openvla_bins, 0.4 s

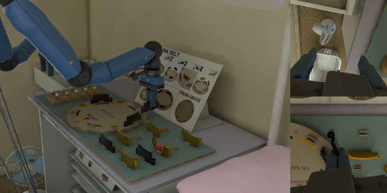R 25 29 1500, -2 94 34, 71 25 -66, 7. L -519 -132 1929, -2 94 34, 57 30 -77, 94. Base. Camera 648, 2 -94 -34

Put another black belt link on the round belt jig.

115 118 157 128 73 108 0 128 128 128 128 128 128 255 128 128 128
